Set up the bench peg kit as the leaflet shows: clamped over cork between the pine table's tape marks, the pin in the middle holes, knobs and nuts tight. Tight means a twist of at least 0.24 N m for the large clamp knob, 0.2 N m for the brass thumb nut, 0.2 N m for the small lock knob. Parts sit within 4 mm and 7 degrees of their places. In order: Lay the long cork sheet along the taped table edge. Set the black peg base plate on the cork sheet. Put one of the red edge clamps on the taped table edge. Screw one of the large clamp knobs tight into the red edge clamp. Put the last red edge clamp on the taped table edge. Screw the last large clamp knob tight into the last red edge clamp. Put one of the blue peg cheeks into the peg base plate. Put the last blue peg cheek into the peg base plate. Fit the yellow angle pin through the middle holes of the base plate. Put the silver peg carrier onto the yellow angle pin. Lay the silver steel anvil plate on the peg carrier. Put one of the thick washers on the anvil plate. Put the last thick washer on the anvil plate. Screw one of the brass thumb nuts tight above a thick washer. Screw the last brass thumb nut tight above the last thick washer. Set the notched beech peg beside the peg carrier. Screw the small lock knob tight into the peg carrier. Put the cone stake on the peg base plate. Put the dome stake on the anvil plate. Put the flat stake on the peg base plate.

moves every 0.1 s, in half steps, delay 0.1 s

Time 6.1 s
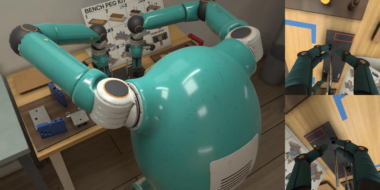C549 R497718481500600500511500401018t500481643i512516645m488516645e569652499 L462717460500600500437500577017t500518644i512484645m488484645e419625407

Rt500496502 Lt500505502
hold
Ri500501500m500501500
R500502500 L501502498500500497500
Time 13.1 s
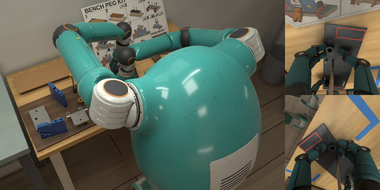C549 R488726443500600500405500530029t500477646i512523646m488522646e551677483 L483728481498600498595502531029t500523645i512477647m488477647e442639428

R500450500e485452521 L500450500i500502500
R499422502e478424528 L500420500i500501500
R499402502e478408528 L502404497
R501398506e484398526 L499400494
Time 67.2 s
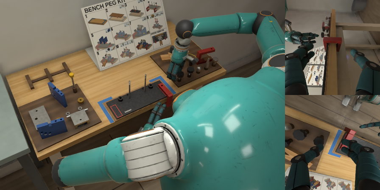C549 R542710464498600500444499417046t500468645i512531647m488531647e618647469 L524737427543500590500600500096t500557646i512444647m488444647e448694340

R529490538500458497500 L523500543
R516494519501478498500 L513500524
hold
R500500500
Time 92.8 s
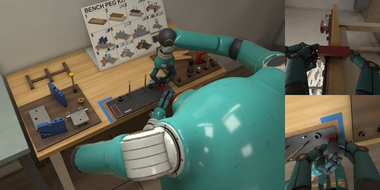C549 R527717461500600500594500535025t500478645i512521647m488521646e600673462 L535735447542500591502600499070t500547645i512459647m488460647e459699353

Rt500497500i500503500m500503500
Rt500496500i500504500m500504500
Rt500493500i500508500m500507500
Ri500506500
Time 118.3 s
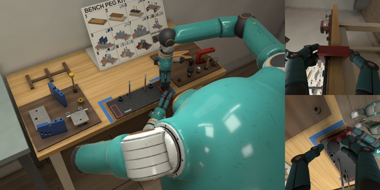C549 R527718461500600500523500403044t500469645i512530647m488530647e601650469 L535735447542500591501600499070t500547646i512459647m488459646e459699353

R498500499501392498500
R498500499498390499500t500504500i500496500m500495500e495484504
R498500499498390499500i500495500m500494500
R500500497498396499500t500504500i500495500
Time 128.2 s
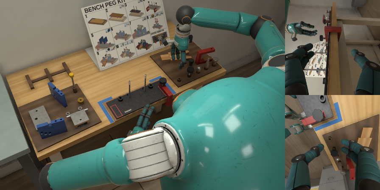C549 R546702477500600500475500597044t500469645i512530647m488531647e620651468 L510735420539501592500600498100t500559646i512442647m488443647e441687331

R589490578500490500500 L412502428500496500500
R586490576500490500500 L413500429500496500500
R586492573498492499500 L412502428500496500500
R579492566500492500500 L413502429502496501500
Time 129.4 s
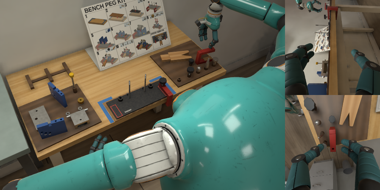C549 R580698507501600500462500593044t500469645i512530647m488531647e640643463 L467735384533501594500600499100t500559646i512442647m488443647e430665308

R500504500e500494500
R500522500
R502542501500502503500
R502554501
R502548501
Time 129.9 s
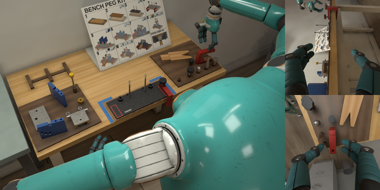C549 R580703507500600500463500593044t500469645i512530647m488531647e641644462 L467735383533501595500600499100t500559646i512442647m488443647e430665308

R500536500
R500520500
R500510500
hold
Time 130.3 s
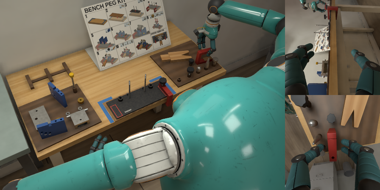C549 R581711507500600500463500593044t500469645i512530647m488531647e640647462 L467735384533501595500600499100t500559646i512442647m488443647e430665308

hold
Rt500504500i500496500m500496500
Rt500505500i500495500m500495500
Rt500505500i500495500m500495500
Rt500505500i500495500m500495500
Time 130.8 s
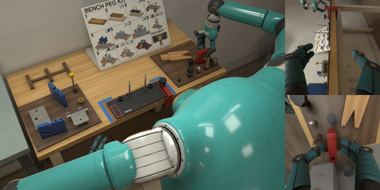C549 R580712507500600500463500593039t500472645i512528647m488528647e640648462 L467735384533501595499600499100t500559646i512442647m488443647e430665308

Rt500505500i500495500m500495500
Rt500505500i500495500m500495500
Rt500505500i500495500m500495500
Rt500505500i500495500m500495500
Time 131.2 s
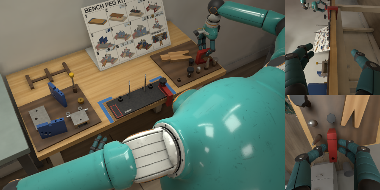C549 R580712507500600500463500593027t500478645i512522647m488522647e640648462 L467735384533501595499600499100t500559646i512442647m488443647e430665308

Rt500505500i500495500m500495500
Rt500505500i500495500m500495500
Rt500499500i500499500m500495500
Rt500508497i500494498m500495498
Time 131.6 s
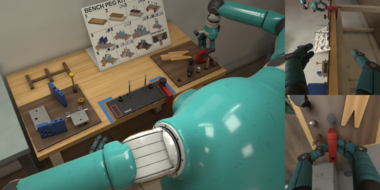C549 R580711507500600500463500593019t500481646i512518647m488517647e640648462 L467735384533501595499600499100t500559646i512442647m488443647e430665308

Rt500516493i500488495m500489495
Rt500523489i500484493m500485493
Rt500521490
Ri500484494m500485494
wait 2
R500474500
R498446499
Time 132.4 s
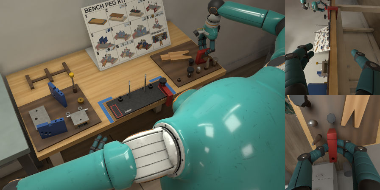C549 R580712507500600500463500593016t500483645i512516646m488516646e640648462 L467735384533501595499600499100t500559646i512442647m488443647e430665308

R490420493 L500500500
R482412480
R468426462500488500500
R455448446500474500500
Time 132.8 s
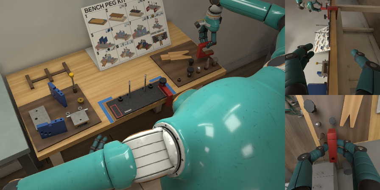C549 R579698505499600500463500593016t500483645i512516646m488516646e641642462 L467735384533501595499600500100t500559646i512442647m488443647e430665308

R442470430498464499500
R433476418498460499500e472498512
R424480410500460500500e461500517
R424482407500460500500e453506518
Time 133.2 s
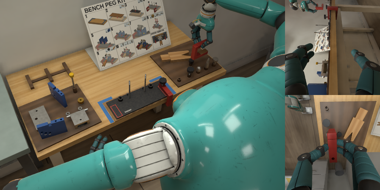C549 R567690490500600500441500581016t500483645i512516646m488516646e637641464 L467735384533501595499600499100t500559646i512442647m488443647e430665308

R424486407497460500500e440512519
R424486410497460500500e431510517
R426492408498460499500e425504516
R426498408500460500500e421492515
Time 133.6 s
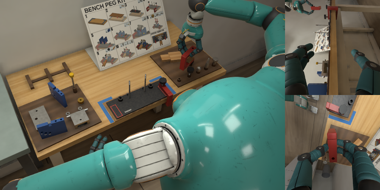C549 R552687473500600500422500563016t500483645i512516646m488516646e624642468 L467735384533501595499600500100t500559646i512442647m488443647e430665308

R426504411500460500500e416496511
R427514409497460500500e409512504
R428518412499462502500e406520497
R429524413500462500500e404522491
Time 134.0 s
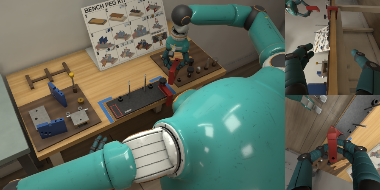C549 R534689450501600500405501533016t500483645i512516646m488516646e605643470 L467736384533501595500600499100t500559646i512442647m488443647e430665308

R429534413500460500500e402526482
R431536414499460502500e405526475
R431540414499460502500e407526468
R431544414500460500500e407526461
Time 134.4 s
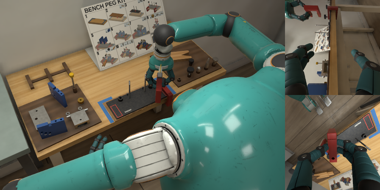C549 R519696431501600500400501503016t500483645i512516646m488516646e584649467 L467735384533501595499600499100t500559646i512442647m488443647e430665308

R431542414500460500500e409522455
R433542415499460502500e414520449
R438540422499460502500e424518448
R447540433500462500500e437514450
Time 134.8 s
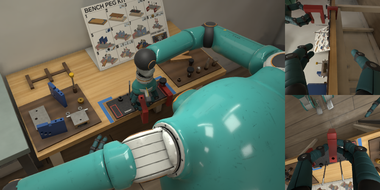C549 R504706412501600500404501473016t500483645i512516646m488516646e563654457 L467736384533501595500600499100t500559646i512442647m488443647e430665308

R457548447500466500500e452518456
R468552465499474502500e471522465
R478554489499486502500e489524480
R485544511
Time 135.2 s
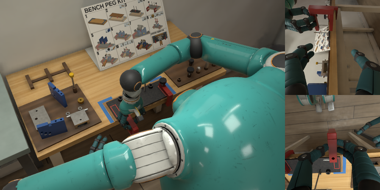C549 R494717400501600500414501449016t500483645i512516646m488516646e552659447 L467736384533501595499600499100t500559646i512442647m488443647e430665308

R492526514500498500500
R498504506
hold
hold
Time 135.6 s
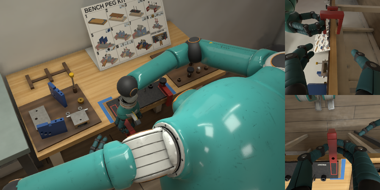C549 R492724402501600500415501447016t500483645i512517646m488516646e552661445 L467735384533501595500600499100t500559646i512442647m488443647e430665308

R491500516498502506500
R481504531495502511500
R475502541
R473498545
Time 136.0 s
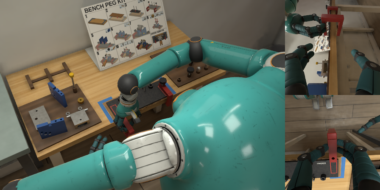C549 R490725405497600498415496448016t500483645i512517646m488516646e554662447 L467736384533501595499600499100t500559646i512442647m488443647e430665308

R471496548
R473498545
R476496537
R482496529
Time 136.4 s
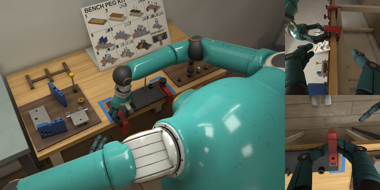C549 R484725415496600498415496448016t500483645i512517646m488516646e554661447 L467736384533501595500600499100t500559646i512442647m488443647e430665308

R487496522
R490496517
R494498508
R499502502
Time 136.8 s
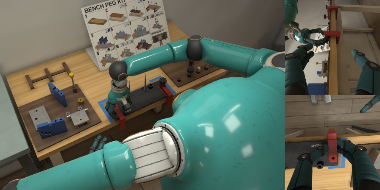C549 R480725420496600497415495448016t500483645i512517646m488516646e553660447 L467736384533501595500600499100t500559646i512442647m488443647e430665308

hold
hold
R500502500t500515494i500487495m500488496
Rt500505499i500496499m500496499
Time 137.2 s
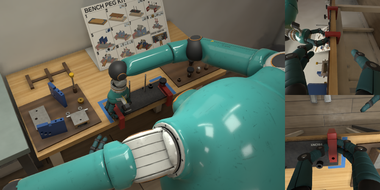C549 R480726421496600498415495448016t500483645i512517646m488516646e553660446 L467735384533501595499600499100t500559646i512442647m488443647e430665308

Rt500499500i500501500m500501500
Rt500498500i500502500m500502500
Rt500496500i500502499m500502499
Rt500495500i500503499m500503499
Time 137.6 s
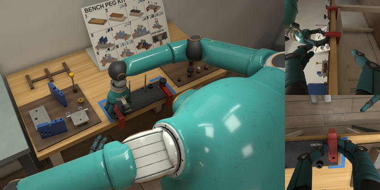C549 R480726421496600498415496448019t500482645i512519647m488519647e553660446 L467736384533501595500600499100t500559646i512442647m488443647e430665308

Rt500492501i500505500m500505500
Rt500491501
Rt500491501
Rt500492501
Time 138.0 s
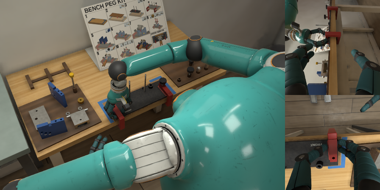C549 R480726420496600498415495448028t500478644i512523647m488523647e553660446 L467736384533501595500600499100t500559646i512442647m488443647e430665308

Rt500493501
Rt500495502
hold
hold
R508482506
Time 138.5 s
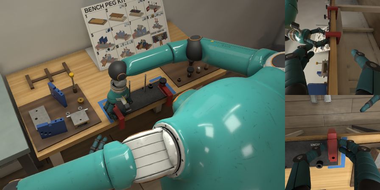C549 R480725420496600498415496448034t500473645i512524647m488524647e553660446 L467736384533501595500600499100t500559646i512442647m488443647e430665308

R518464513t500492501i500505500m500505500 L502500504t500499500i500501500m500501500
R533454526500494500500t500495500i500507500m500507500 L511500523500502500500
R549460538500488500500t500498499e546472545 L522502545500506500500
R567460550500484500500t500501499 L533502568500512500500
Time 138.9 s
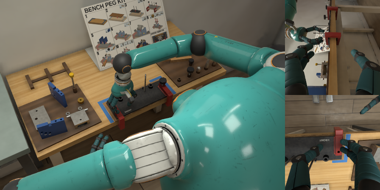C549 R484719423496600498416496446044t500467646i512528647m488528647e556657451 L468736385533501594500600499098t500558646i512443647m488443647e430665309

R579458558501482498500 L538502581500514500500
R585456563500480497500 L534502573500512500500
R587458564500480497500 L528500554500510500500
R587464564501480498500 L515500528
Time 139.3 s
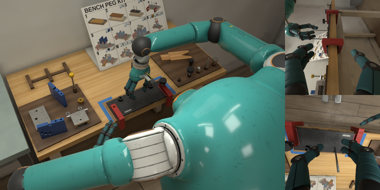C549 R503709438496600498425496434046t500467646i512531647m488531647e573651462 L476736402543500590500600500098t500558646i512443647m488443647e431670319

R589470565502480497500 L506500509
R589478565501480496500 L502500501
R589486568500480497500 L500500500
R593496569500480497500
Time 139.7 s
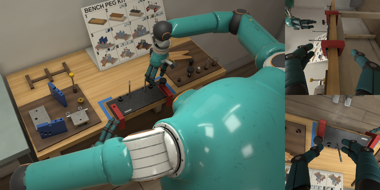C549 R522703452498600499436498423046t500467646i512531647m488531647e594646469 L477736405544500590500600500098t500558646i512443647m488443647e431671322

R593502569501482498500e596478502
R593510569501482498500
R592516568500480497500
R590518566500480497500
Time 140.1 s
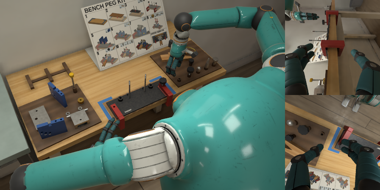C549 R540704465499600499446499416046t500467646i512531647m488531647e616642470 L477736405544500590500600500098t500558646i512443647m488443647e431671322

R584518562501482498500
R567514550501486498500
R548510536501490498500
R526506519
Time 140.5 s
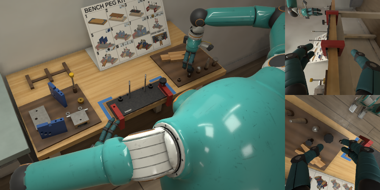C549 R559707480500600499459499409046t500467646i512531647m488531647e631640466 L477736405544500590500600500098t500558646i512443647m488443647e431671322

hold
hold
hold
R500518500 L508502516
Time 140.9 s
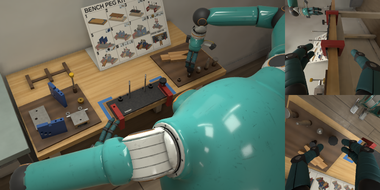C549 R561708481500600500460500409046t500467646i512531647m488531647e634640466 L477736405544500590500600500098t500558646i512443647m488443647e431671322

R500536500502502501500 L518504533500500497500
R502544501 L523502541
R502538501 L518500537501500498500
R500528500 L514500529
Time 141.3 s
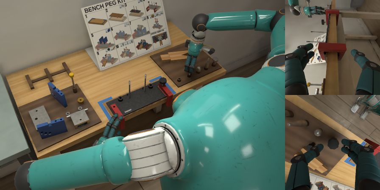C549 R561715481500600500459500409046t500467646i512531647m488531647e634643466 L481737411544499590501600500098t500558646i512443647m488443647e432673325

R500518500 L509502519
R500508500 L503500510
hold
hold
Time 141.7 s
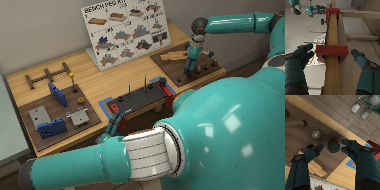C549 R561719481500600500459500409046t500467646i512531647m488531647e633645465 L482737415544499590501600500098t500558646i512443647m488443647e433675328

Rt500504500i500495500m500496500 Lt500496500i500504500m500503500
Rt500505500m500495500 Li500505500
Rt500505500i500494500m500495500 Lt500496500i500505500m500504500
Rt500505500i500494500m500495500 Lt500497500i500505500m500504500
Rt500505500i500495500m500495500 Li500505500
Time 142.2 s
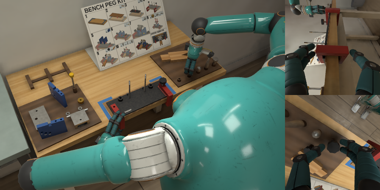C549 R561719481500600500459500409037t500472646i512526647m488526647e633645465 L482737415544499590502600500090t500554646i512448646m488446647e433675328

Rt500505500i500494500m500495500 Lt500498500i500505500m500504500
Rt500505500i500494500m500495500 Lt500497500i500505500m500504500
Rt500505500i500494500m500495500 Lt500497500i500505500
Rt500501500i500499500m500499500 Lt500496500i500505500m500504500
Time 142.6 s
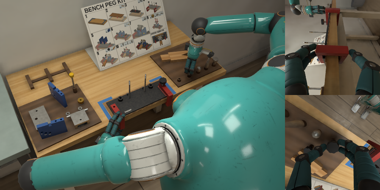C549 R561719481500600500459500409028t500477646i512521647m488522647e633645465 L482737415544499590502600500084t500552646i512452646m488450647e433675328

Rt500509497i500493498m500494498 Li500505500m500504500
R500502500t500517493i500487495m500488495 Lt500496500i500500501m500504500
Rt500523490i500483493m500483494 Li500499500m500504500
Rt500521491i500483493 Lt500497500m500504500
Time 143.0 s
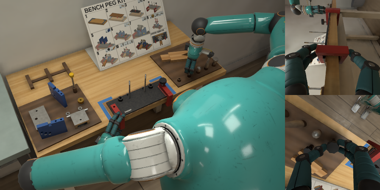C549 R561719481500600500459500409025t500478645i512520647m488521647e633645465 L482737415544499590502600500077t500548646i512455647m488454647e433675328

Rt500521491i500483493m500483494 Lt500497500m500499500
Lt500497500
Lt500501500
Lt500493500i500507500m500508500
Lt500484498i500514499m500514499
Lt500477497i500519499m500519498
hold
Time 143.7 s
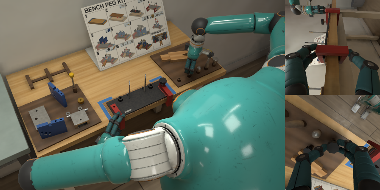C549 R561719481500600500459500409023t500479645i512519646m488520646e633645465 L482737415544499590502600500071t500544646i512455646m488456647e433675328

Lt500476496i500520498m500520498
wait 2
R497476498e499482502 L500498500
R489454495500498500500 L502496501500498500500
R472446485500486500500 L502494501
R454450472500470500500 L502492501
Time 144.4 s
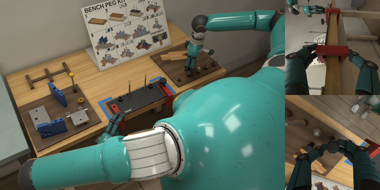C549 R560714481500600500459500409023t500479645i512519646m488520646e633642466 L482737415543499590501600500070t500544646i512456647m488457647e433675328

R436448462500456500500 L500490503
R426444455498448499500 L500490503
R418442449498444499500 Li500517498m500517498
R412442448500442500500
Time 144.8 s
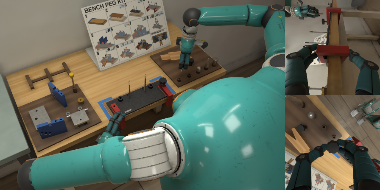C549 R548702473500600500488500401023t500479645i512519646m488520646e623640469 L483736415543499590502600500070t500545645i512457647m488458647e433674327

R412448448500442500500e411482508
R412454448498444499500e407480503
R412462448500444500500 L500498500500500500500
R413470446500442500500
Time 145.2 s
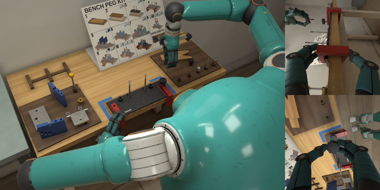C549 R529690461500600500532500405023t500479645i512519646m488520646e603636471 L483735415543499590502600500070t500545645i512457647m488458647e433674327

R407478444499442502500
R404488442500444500500
R401498439500444500500
R401506439500444500500
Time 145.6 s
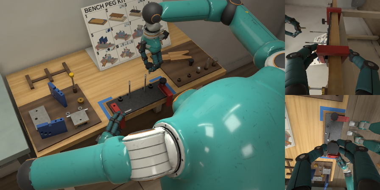C549 R508686449500600500569500428023t500479645i512519646m488520646e580635467 L483735415543500590502600500070t500545645i512457647m488458647e433674327

R404516439499442502500
R408522442499444502500e411502446
R418528449500446500500
R431534459502452501500
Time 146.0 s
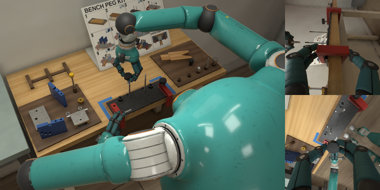C549 R487689436501600499593499463023t500479645i512519646m488520646e559636456 L483735415543500590502600500070t500545645i512457647m488458647e433674327

R450558470500470503500
R469574481
R487572491
R497558498
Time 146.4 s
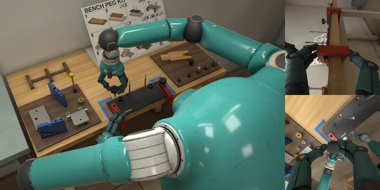C549 R476698429501600500599499486023t500479645i512519646m488520646e548641447 L483735415543500590502600500070t500545645i512457647m488458647e433674327

R500534500
hold
hold
hold
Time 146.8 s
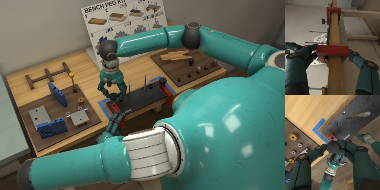C549 R475708428500600500599500486023t500479645i512519646m488520646e548646446 L483735415543500590502600500070t500545645i512457647m488458647e433674327

R502500501
R502504501
R500508503
R500510503
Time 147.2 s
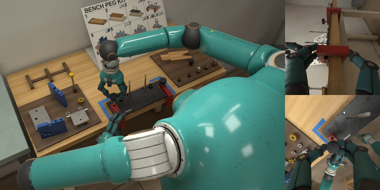C549 R475709428500600500599500486023t500479645i512519646m488520646e548646446 L483735415543500590502600500070t500545645i512457647m488458647e433674327

R500510503
R500510500502500501500
R500510500
R500510500
